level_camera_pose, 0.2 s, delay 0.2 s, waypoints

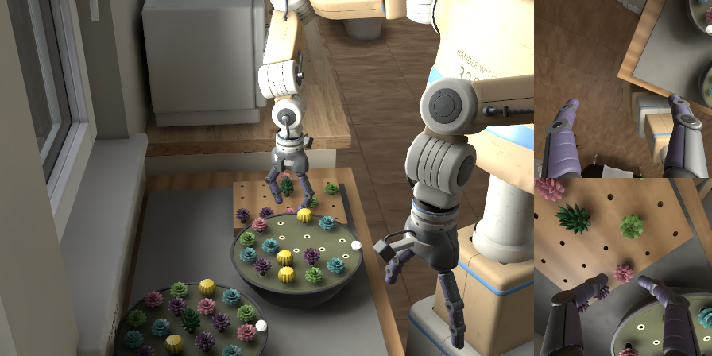R 35 897 1345, 0 100 0, 80 0 -60, 43, tips 0 -30 146, 0 29 146. L 207 683 756, 0 100 0, -47 0 88, 126, tips 0 75 146, 0 -74 147. Base. Camera 982, -1 53 85, 100 2 0
R509724586500600500580500440043t500500500i500500500 L552671439500600500453500588126t500500500i500500500 B500500500

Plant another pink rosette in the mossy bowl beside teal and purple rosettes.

R509726586499600500580500440043i500499500
